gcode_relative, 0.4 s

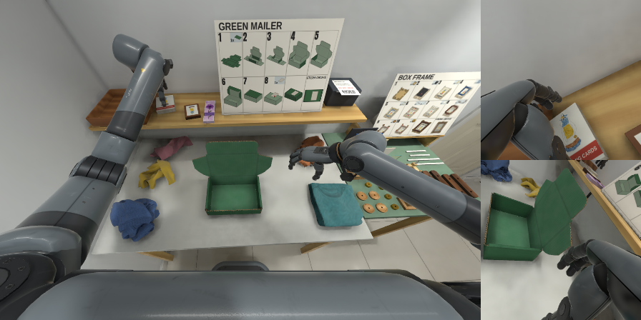R 456 -239 205, 0 0 -100, 60 80 0, 75, tips 17 1 124, 28 92 125, 6 92 125, -17 92 121. L 740 320 347, 2 1 -100, -95 -31 -2, 96, tips 17 14 121, 29 -107 123, 6 -108 123, -18 -108 120. Base. Head 0 53. Camera 124 0 715, 60 0 -80, 0 -100 0

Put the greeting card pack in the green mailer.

T1 G91 G1 X-0.3 Y0.1 Z-0.1 A0.0 B0.0 C0.0 S74.6
T2 G91 G1 X0.3 Y-0.4 Z-40.4 A0.0 B0.1 C-0.4 S96.0
T2 M100 (thumb) 0.0 2.4 -1.1
T2 M100 (index) 0.2 -1.5 -0.5
T2 M100 (middle) 0.0 -2.7 -1.2
T2 M100 (ring) -0.1 -2.7 -1.2
